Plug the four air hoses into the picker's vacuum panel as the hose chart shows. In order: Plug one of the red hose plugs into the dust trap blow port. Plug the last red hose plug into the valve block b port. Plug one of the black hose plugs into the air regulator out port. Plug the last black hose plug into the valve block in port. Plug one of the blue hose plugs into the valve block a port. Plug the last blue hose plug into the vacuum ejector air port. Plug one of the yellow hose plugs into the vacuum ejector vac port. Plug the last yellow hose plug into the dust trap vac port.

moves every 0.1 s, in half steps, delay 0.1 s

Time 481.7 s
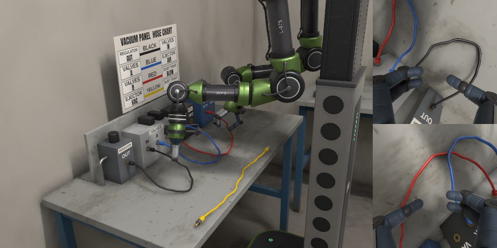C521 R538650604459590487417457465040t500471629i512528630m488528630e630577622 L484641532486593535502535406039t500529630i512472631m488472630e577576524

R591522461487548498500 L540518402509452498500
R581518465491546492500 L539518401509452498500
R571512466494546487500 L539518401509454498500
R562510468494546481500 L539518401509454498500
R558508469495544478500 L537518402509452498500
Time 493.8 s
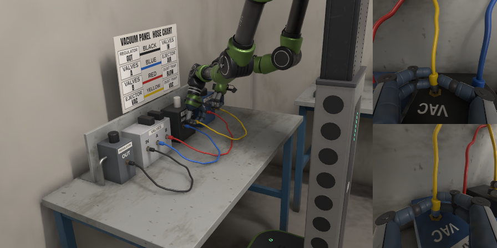C521 R531651678476590464463457418006t500489626i512510630m488514631e603577629 L504651635509599511436514425007t500511627i512486631m488487630e541568566

R475496514t500515490 L474494512
R469496516 L468494515
R468496517 L466494519
R468496517 L466496519
R479496510 L479498510
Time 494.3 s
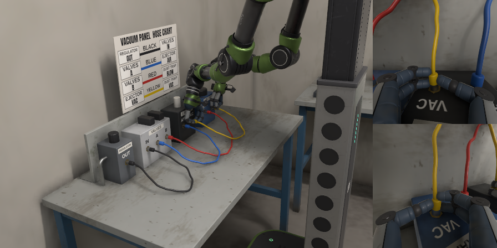C521 R530651679476590463463457418006t500490626i512511630m488514631e601576631 L503650636509599510436514425007t500511626i512486631m488486630e540566568

R488496505 L488498505
R497498500 L499498498
R506498495 L506498495
R508498493 L508498493
hold
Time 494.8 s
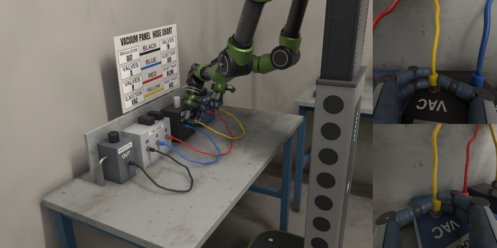C521 R530651679475590464463457418006t500490626i512510630m488514631e603577630 L503650636508599511436514425007t500511626i512487630m488486630e541568566

hold
hold
Rt500512493i500489493m500486492
Rt500511494i500490494
R503498495t500509495i500492495m500488493 Lt500488492i500513492m500513492
R502498496t500501499i500500498m500496496 L502498496t500497498i500504496m500505496
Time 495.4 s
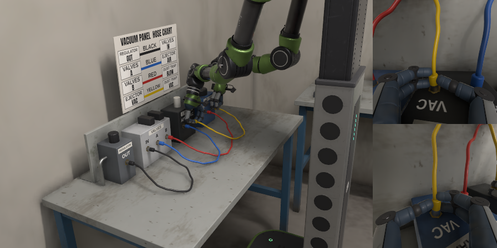C521 R530651679475590464463457418006t500489626i512510630m488514631e603577630 L503650636509599511436514424006t500511626i512487630m488486630e541568565

Rt500491502i500509500m500505499 L500498497t500509502i500494499m500495499
R500498497t500488503i500512500m500508499 Lt500513504i500490500m500491500
R503492500t500487503i500511500m500509500 L500488494t500514504i500490501m500491501
R508478506t500493502i500507501 L501470492t500508503i500493501
R521462509i500502501m500502501 L513450481502498499500t500502501i500498501
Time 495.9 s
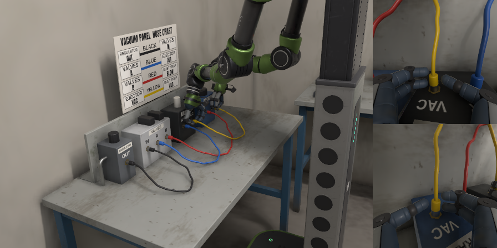C521 R531649679476590464463457418030t500476629i512523630m488522630e603577630 L503649635509599511436514424029t500524630i512477631m488478631e541568565

R536448506500504500500 L534436463507492496500m500499500
R556440494497508500500t500501500m500499500 L554432443513484491500
R574438479496516498500 L566438427519476489500m500501500
R587438470493522498500t500495500i500505500m500505500 L564444421525470486500t500505500i500495500m500495500
R592442469493530498500t500495500 L558452423527466485500
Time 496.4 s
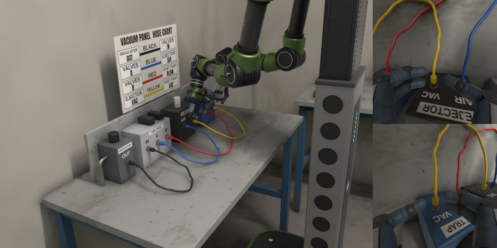C521 R540639678474590464458456421029t500476630i512523631m488522631e611578623 L511637626511597520444523420029t500524630i512477631m488477631e549575547

R593448473490534498500m500505500 L549456428528464484500
R590452475490536498500 L545460432527464482500
R580458479490532498500 L539464438525468483500
R565466484492528497500 L532470448522474486500
R545476488495518497500 L524478463515482490500
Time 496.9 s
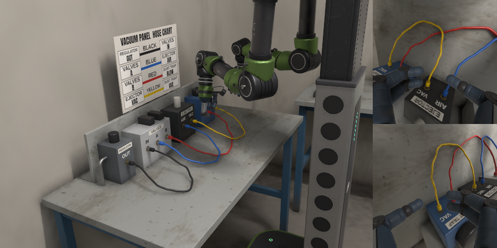C521 R558629673466588466441452435040t500471630i512528631m488528631e621578613 L521629613514590541468543416039t500529630i512472631m488472631e557578526

L514488480
R510494497499504498500 L506494492503496497500
hold
hold
hold
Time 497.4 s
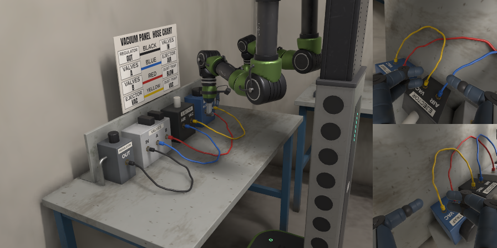C521 R562627672465587466436451440040t500471630i512528631m488528631e622578611 L523627610514587546475549416039t500529630i512472631m488472631e559578522

hold
hold
L502500496
R502498496 L502500496
hold
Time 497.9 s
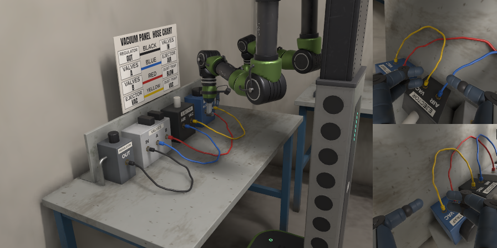C521 R562627672465587466436451440040t500471630i512528631m488528631e622578611 L523627609515587546475549416039t500529630i512472631m488472631e559578522

hold
hold
hold
hold
hold
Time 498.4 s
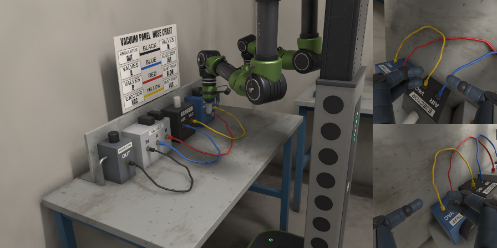C521 R562627672465587466436452440040t500471630i512528631m488528631e622578611 L523627609515587546475549416039t500529630i512472631m488472631e559578522

done
